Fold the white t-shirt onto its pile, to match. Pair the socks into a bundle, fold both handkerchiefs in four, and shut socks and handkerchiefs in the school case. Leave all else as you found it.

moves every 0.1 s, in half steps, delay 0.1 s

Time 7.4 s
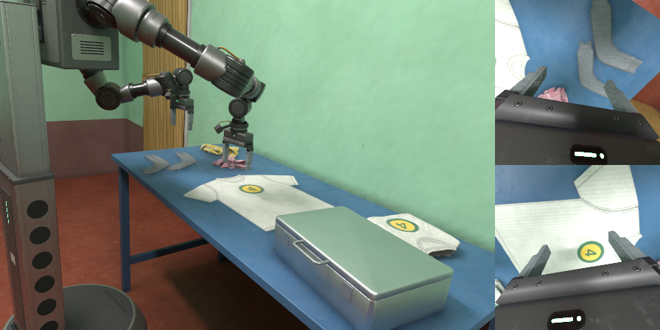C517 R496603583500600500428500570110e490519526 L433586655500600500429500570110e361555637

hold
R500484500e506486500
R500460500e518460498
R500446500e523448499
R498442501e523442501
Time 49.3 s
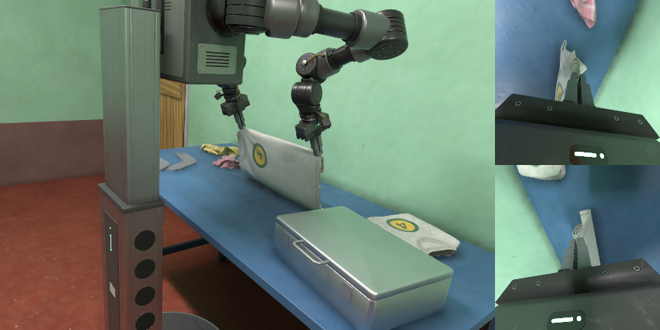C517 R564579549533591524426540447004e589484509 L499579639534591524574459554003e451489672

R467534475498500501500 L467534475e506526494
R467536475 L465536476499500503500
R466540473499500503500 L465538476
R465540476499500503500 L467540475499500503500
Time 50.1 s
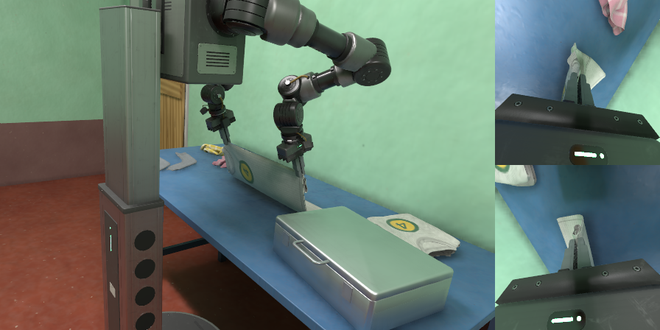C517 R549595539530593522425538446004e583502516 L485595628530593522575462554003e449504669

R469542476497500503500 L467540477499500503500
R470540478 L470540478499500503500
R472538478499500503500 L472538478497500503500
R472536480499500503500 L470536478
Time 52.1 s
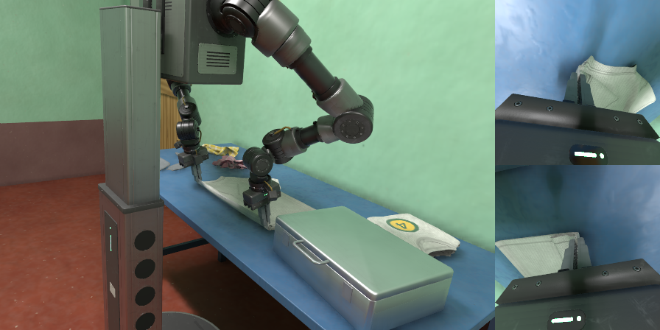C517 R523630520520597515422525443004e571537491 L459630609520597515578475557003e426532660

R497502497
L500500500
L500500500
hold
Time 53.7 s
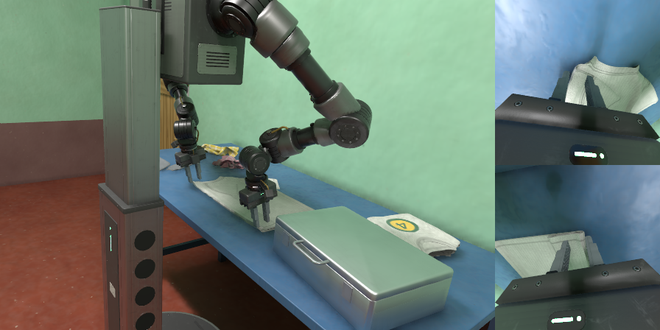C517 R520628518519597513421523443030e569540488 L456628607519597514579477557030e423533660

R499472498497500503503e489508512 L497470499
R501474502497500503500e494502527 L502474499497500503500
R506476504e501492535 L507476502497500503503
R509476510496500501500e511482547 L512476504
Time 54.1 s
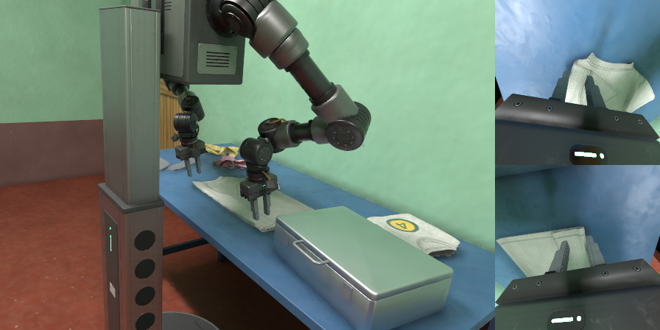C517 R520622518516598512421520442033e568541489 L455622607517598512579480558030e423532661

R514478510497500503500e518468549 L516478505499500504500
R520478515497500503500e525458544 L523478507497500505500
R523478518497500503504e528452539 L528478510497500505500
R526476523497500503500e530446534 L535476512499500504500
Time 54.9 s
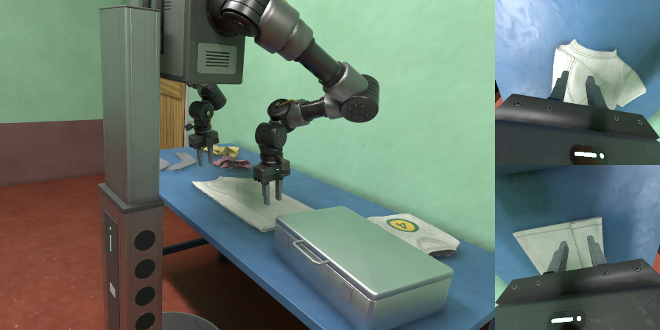C517 R530611526511599508420514442037e580521503 L469611611511599508580486558033e444524662

R546476537497500503500 L561476518497500503500
R549476541497500503500 L565476519497500505497e552454504
R552476544497500505500 L570476521497500505500e557450500
R555478547497500505500 L575478522497500505500e548456499
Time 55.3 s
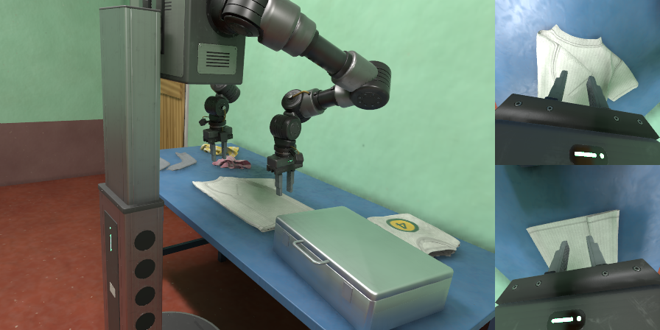C517 R539607533509599506420511442034e583515502 L480607614508599507580489558037e452517663

R558478548497500505504 L576478521497500503500e540466495
R563476551497500503500 L582476524497500503500
R561478551497500503500 L580478524497500503500
R539484536499500503497 L554484516497500503500
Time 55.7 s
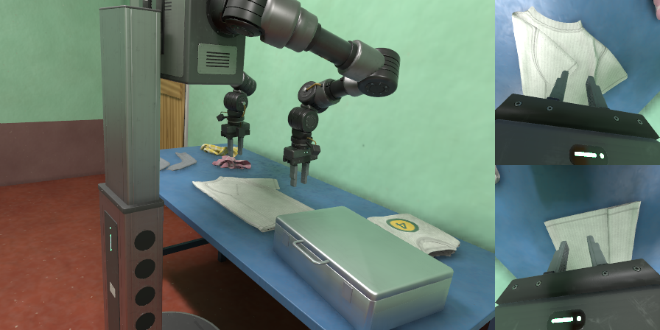C517 R551602544506600504419507441038e587506502 L497602619505600505581493559034e462508662

R515494514 L521494506
R500500500500500500500
hold
hold
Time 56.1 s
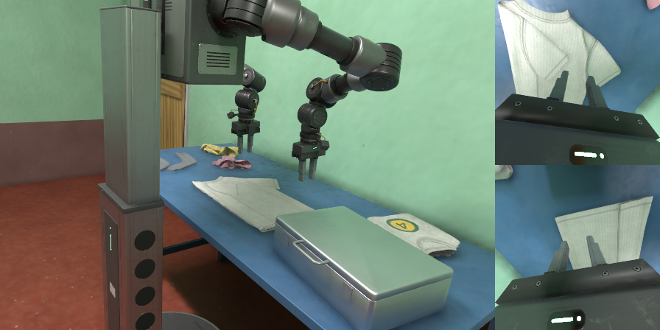C517 R557600548504600503419505441035e587504503 L504600621503600503581495559034e465506661

R500500500
hold
hold
hold
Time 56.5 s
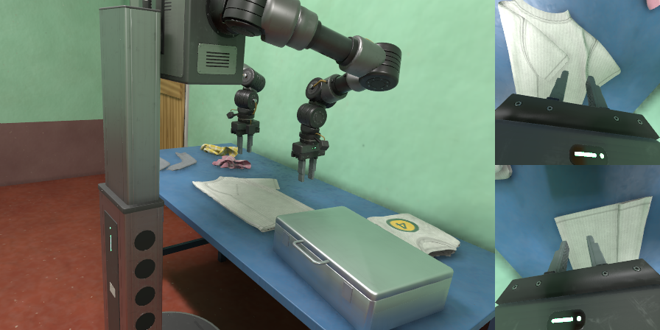C517 R557600548504600503419505441035e587504503 L504600621504600503581495559034e465506661

R512508504498500501497 L526510515500500500503
R524518509499500503505 L554518529499500503496
R529524511499500504500 L566524533
R528526510497500503497 L565526531497500503492
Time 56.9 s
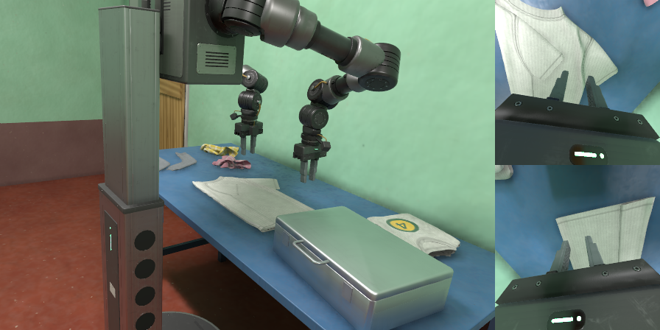C517 R559602549503600502419504441030e587505503 L509602624503600503581496559037e467507659

R526526508497500503500 L558526529
R521528508 L554526529498500501500
R518528509 L546526525
R515528508501502502500 L541528522500500500500
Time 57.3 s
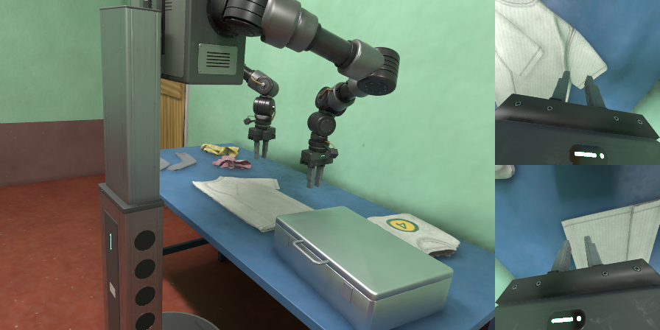C517 R565608551501600500419501441027e586507504 L522608631501600501581499559029e474509654

R516530505e493510511 L537532517501500502503
R515532506498500501503e491512511 L532534515
R512534504e490516509 L528532514
R508536504 L521534514499500498496
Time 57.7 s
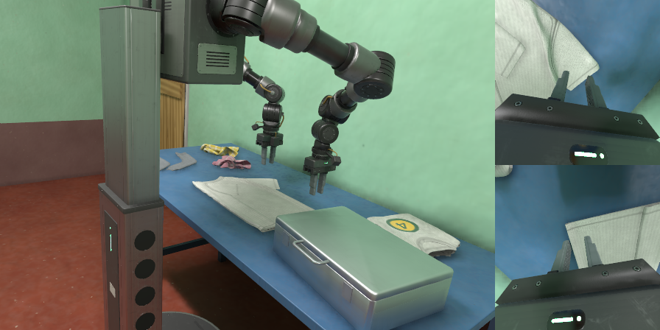C517 R568615553500600500419500442027e584510505 L530615634499600500581500559032e481512646

R508536504502500499496 L519536513
R506536504 L518538511
R507538502 L517540507
R505542503 L515544506
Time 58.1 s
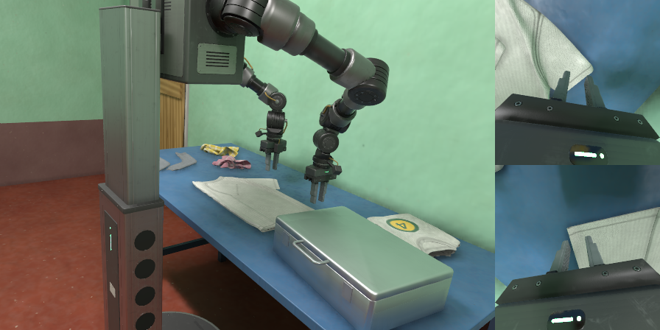C517 R570622554500600500419500441025e582515507 L535623637500600500581500559028e485517638

R505544503 L510544505
R503542501 L506540504
R500524500 L505524503
R497508499
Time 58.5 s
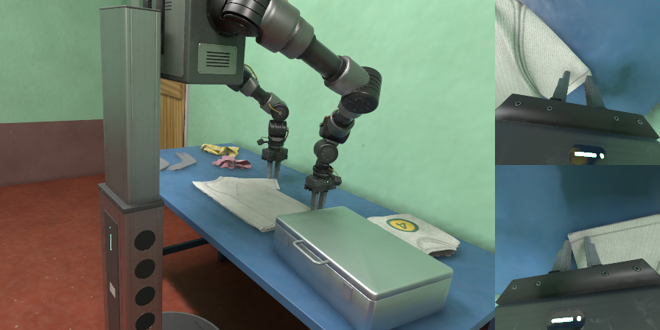C517 R571632554500600500419500441025e578521509 L537632638500600500581500559028e490525624

L501500502502500499500
R500500500
hold
L500502500
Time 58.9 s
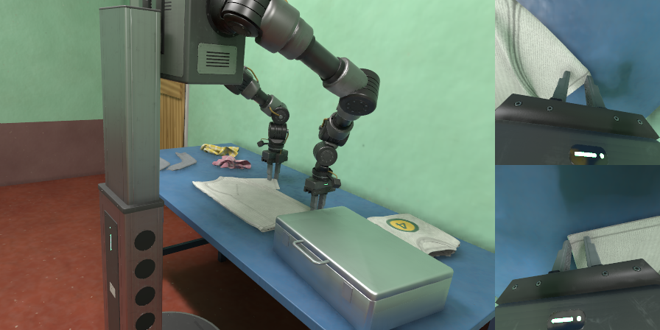C517 R571633554500600500419500441025e578521509 L537633639500600500581500558028e491526621

R499504498 L498506501e505506484
R499508496 L497508499e505510475
R497508497 Le503508482
L500502500e502504493
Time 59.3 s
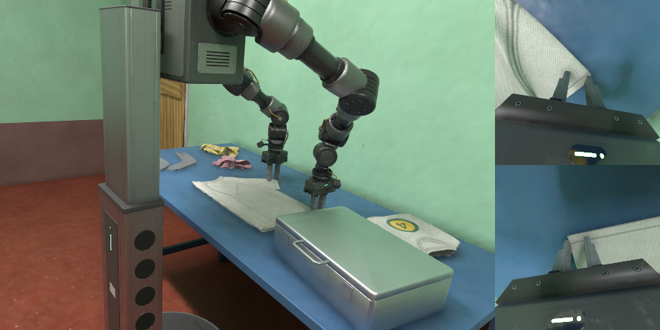C517 R570634554500600500419500441025e577522509 L537634639500600500581500559028e491527618

Le502500499
Le502500499
Le502500499
Le500500500
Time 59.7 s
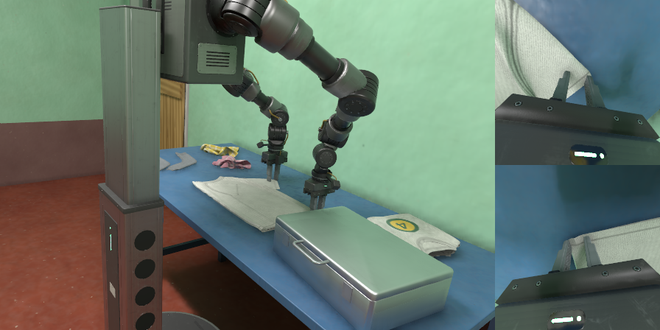C517 R570634554500600500419500441025e577522509 L537634639500600500581500558028e491528617

Le500500500
Le502500499
hold
R500502500 L499502498
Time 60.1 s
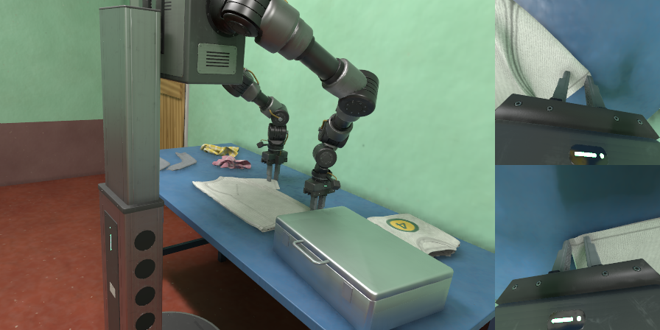C517 R570634553500600500419500441025e577522509 L537634639500600500581500559028e491528617

R500504500499500498497 L499504498498500501495
R497504499 L499506498
R497504499500500500493 L500506500500500500497
R497504497 L497506499
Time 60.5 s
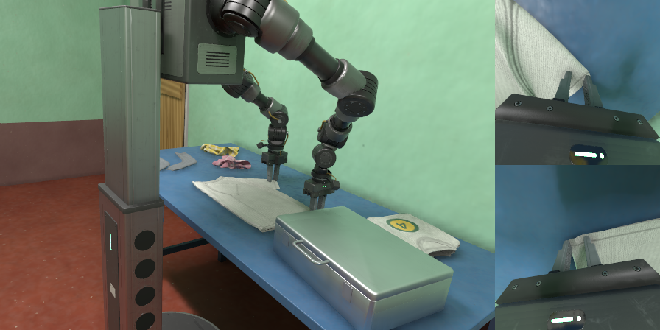C517 R570635553501600500419500441018e577523509 L537635639500600500581500559021e491529615

R499504498498500501497 L497506499500500500496
R499506498 L497506499
R499504498500500500497 L497506499501500502496
R497504497
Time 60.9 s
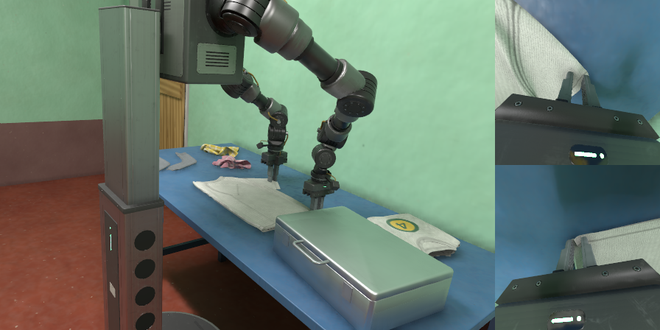C517 R570635553500600499419500441015e577523510 L537635638500600500581500559017e491529615

R497506497500500500497 L497506497500500500496
L495506497
R497506497500500500497 L495506497500500500497
hold
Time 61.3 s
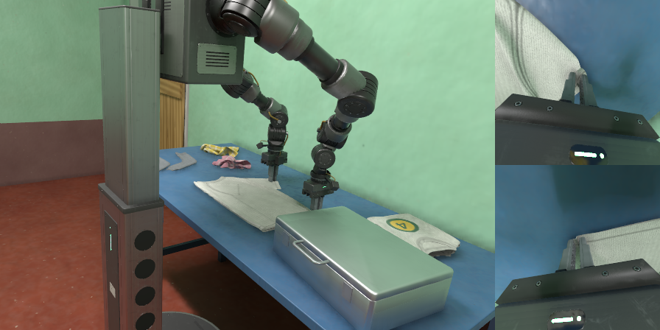C517 R569635553501600500419500441004e577523509 L537635638500600500581500559005e491528615

R497504497 L495504497499500503497
hold
R497506497498500501495 L495506497500500500500
R496506495
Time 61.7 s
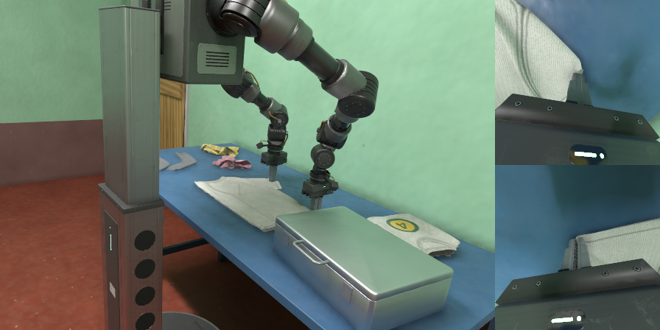C517 R569635553501600500419501442002e577523508 L536635638500600500581500559000e491528616

R494506496
L495504497
hold
R499504498
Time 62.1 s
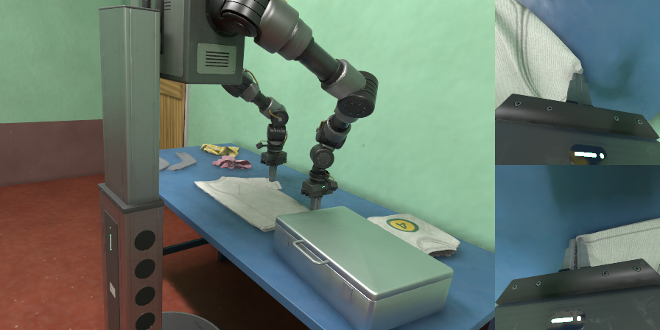C517 R568635552501600500419500442002e577523508 L536635638500600500581500559000e491528617

hold
hold
R497500497500500500500 L485504492499500503500
R497496497502500499500 L487486494500500500500e465490573
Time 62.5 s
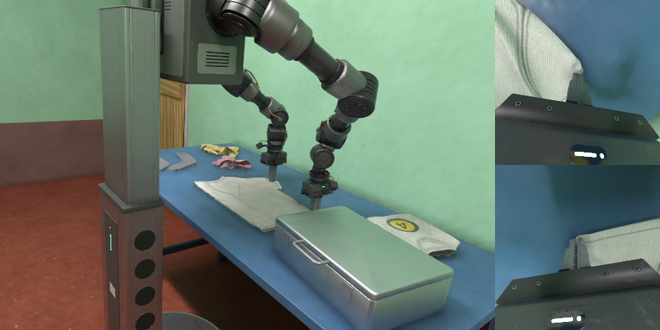C517 R568635552501600500419500442002e577523508 L535635637500600500581500559000e490527620

R497492499504500499500 L495472497501500497500e459488579
R496490501503500497500 L501464502503500495500
R497490497 L497468497
R498490494501500497500 L494470496501502497500
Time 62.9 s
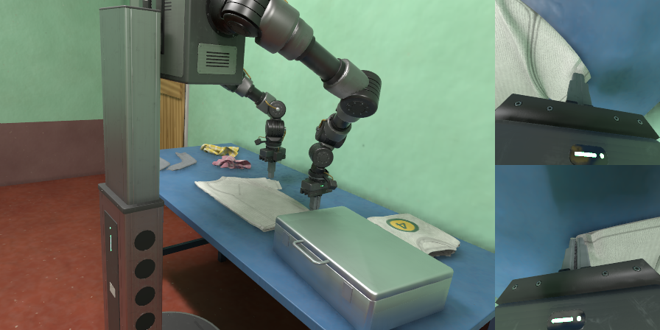C517 R567633552502600501419503442002e578522506 L534629637502600502581497559000e483526633

R499490496503500497500 L494472494501502497500
R497490499 L494474496501500497500
L496484499
hold
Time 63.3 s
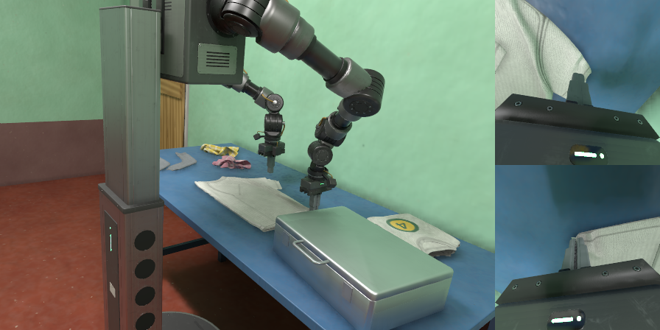C517 R567631551504600503419505442002e579521504 L533624636504600503581495558000e479523640

L499500498500500500500
L501500497
hold
L500500500
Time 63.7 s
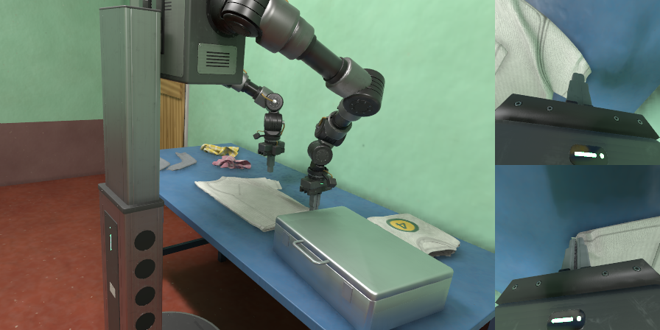C517 R567631551504600503419505442002e579521504 L533623636504600503581495558000e479523641

L498500501500500500516
L500504500
L501508497499500503528
L502512493497500503500
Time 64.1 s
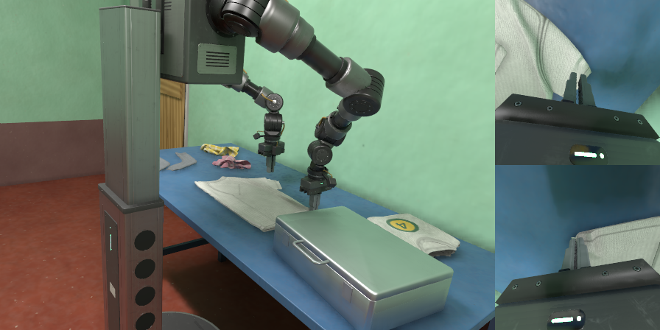C517 R567631551504600503419505442002e579521504 L533624636503600502581496558020e479523640

L502514493497500503516
L501514497499500503500
L501514497499500503503
L500516500
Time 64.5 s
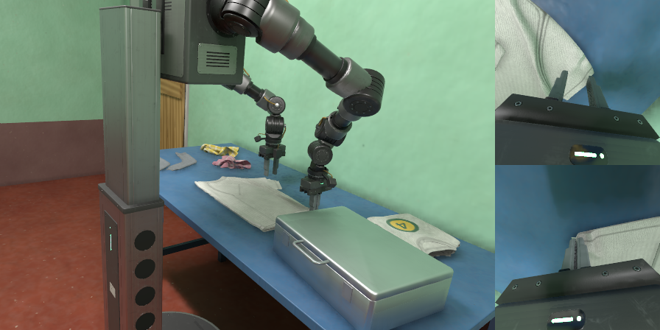C517 R567631551504600503419505442002e579521504 L534627635501600501581499558039e481524637

R500498500 L499516498
L499518498501500502500
L500518500
L502518499
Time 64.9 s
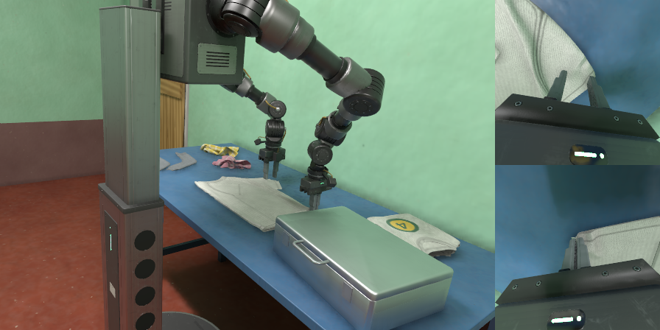C517 R567631551504600503419505442002e579521504 L534631635500600500581500558039e483526632

L500520500
L500514500
L498506501
hold
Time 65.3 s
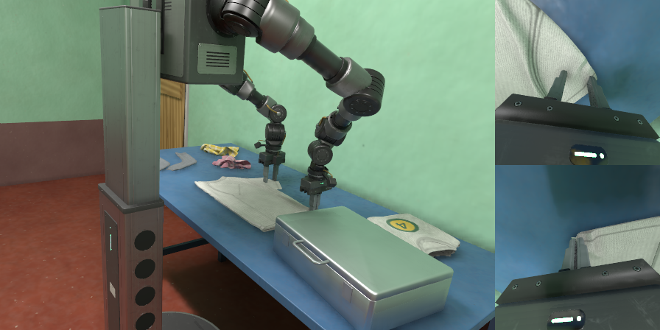C517 R567631551504600503419505442002e579521504 L534634635500600501581500558039e485528627

hold
hold
L500502500
L500504500
L500506500
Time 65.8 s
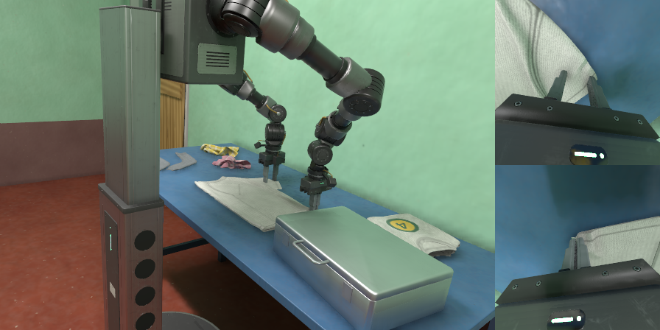C517 R567631551504600503419505442002e579521504 L534634635500600501581500558039e485528627

L500506500500500500496
L499506498
hold
hold
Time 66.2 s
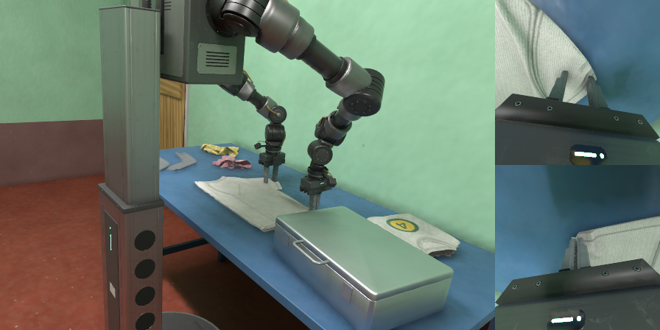C517 R567631551504600503419505442002e579521504 L534635635500600501581500559036e486528626

L497504499498500501496
hold
L497506499500500500496
hold
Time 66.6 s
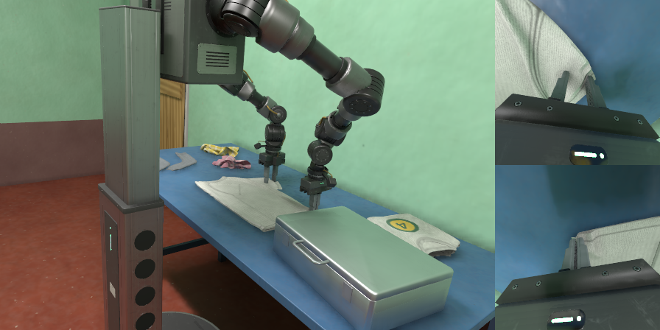C517 R567631551504600503419505442002e579521504 L534635635500600500581500558032e486528626

L495504497500500500495
hold
L496506499500500500497
hold
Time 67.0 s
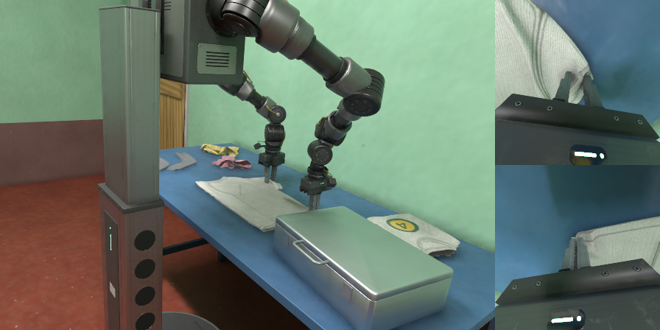C517 R567631551504600503419505442002e579521504 L534635634500600501581499558021e485528627

L495506497498500501497
hold
L496504499
L496504499500500500497
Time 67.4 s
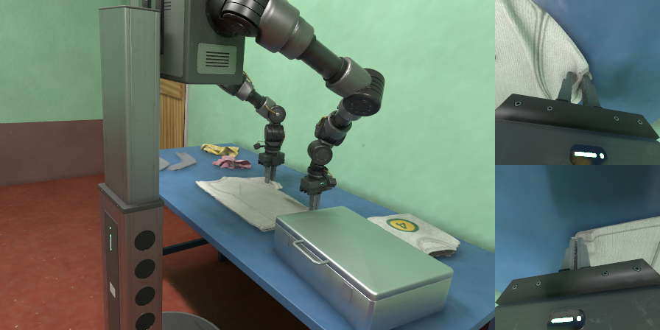C517 R567631551504600503419505442002e579521504 L533635634500600500581500558018e485528627

L496506499
hold
L496506499501500502497
L496504499501500502496
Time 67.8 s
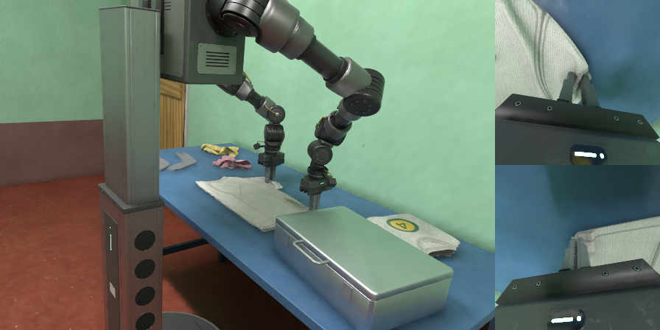C517 R567631551504600503419505442002e579521504 L533635634501600500581499558012e484529628

hold
L498506501
hold
L496506499500500500497
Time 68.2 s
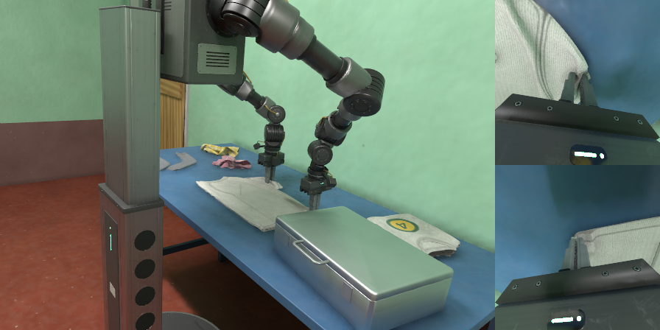C517 R567631551504600503419505442002e579521504 L533635634500600500581500558011e484528628

hold
hold
L496504499
L496504499500500500497
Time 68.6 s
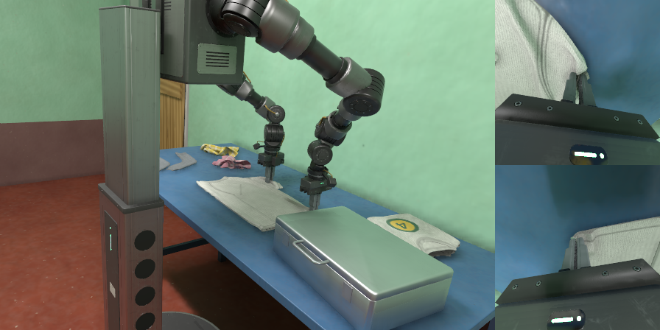C517 R567631551504600503419505442002e579521504 L533635634500600501581499558007e484529629

hold
L496506499500500500503
L497506499499500503495
hold
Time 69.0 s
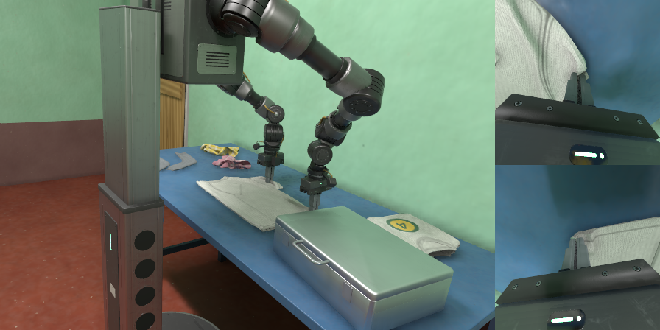C517 R567631551504600503419505442002e579521504 L533635634501600501581499558003e483529630

L496506499
L496506499500500500500
L496504499
hold
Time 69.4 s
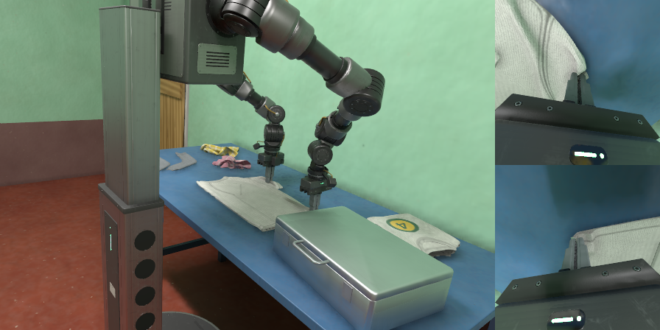C517 R567631551504600503419505442002e579521504 L533635634500600500581500558003e484529629

hold
L498506501
hold
hold
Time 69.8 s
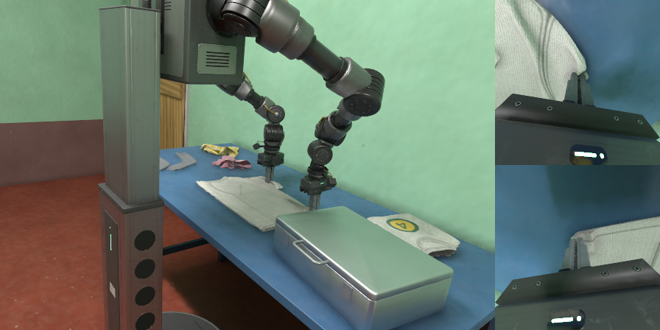C517 R567631551504600503419505442002e579521504 L532635634500600500581500558003e484529629

hold
R501498502501498497500 L499496503502500499500
R501496504503498497500 L499484504501498497500
R501492502503500495500 L499474503501498496500
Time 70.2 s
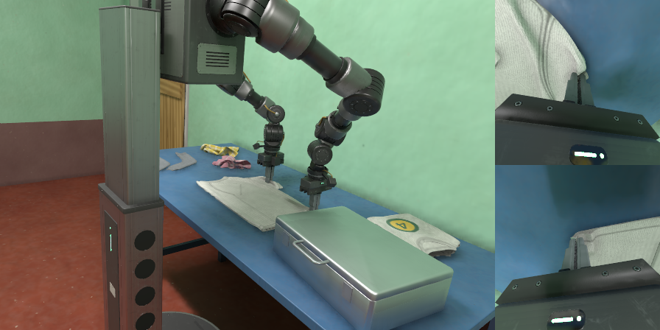C517 R567631551504600503419505441002e580521504 L532634634500600501581499558003e483528630

R497488499503500495500 L496468499503500495500
R494488496503500495500 L492466496505500496500
R494488494505500496500 L490466495505500496500
R492488494505500496500 L489464491503500495500
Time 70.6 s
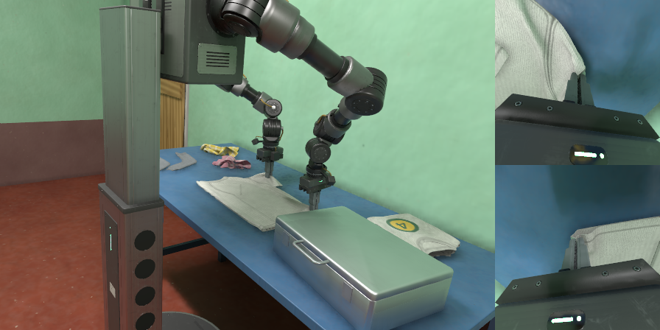C517 R567629551508600505420509441002e580520503 L532628634503600503581495559003e478526639

R492488494503500495500 L484464489503500495500
R489488493503500495500 L481464487504500494500
R489488491504500494500 L476466485504500494500
R487488492504500494500 L473466482504500492500
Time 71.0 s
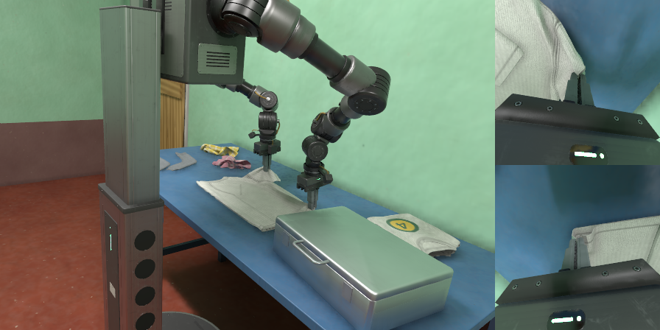C517 R565626550511599508420513441002e581519500 L529621631507600506581490558003e472524646

R486490490504500494500 L470468478504500494500
R486492490504500492500 L467470475504500494500
R485492488504500492500 L464474474504500494500
R484494489504500494500 L460478473504500492500
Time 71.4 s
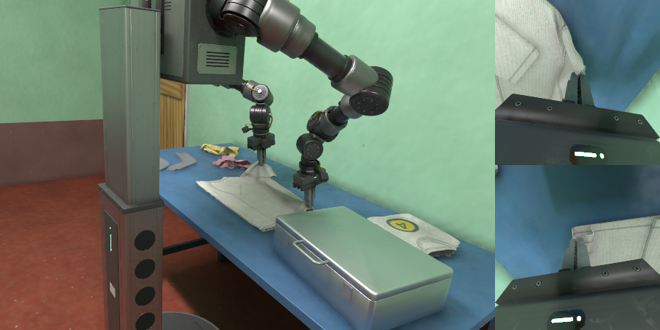C517 R562624548515598511421519442002e582519497 L522613627512599509580484558003e466523652

R484496489506500494500 L456482470504500492500e479498513
R484496489506500492500 L454486469506500494500e484502508
R483498487504500492500 L456490468506500494500e486508502
R483500487504500494500 L455496466504500494500e494502502
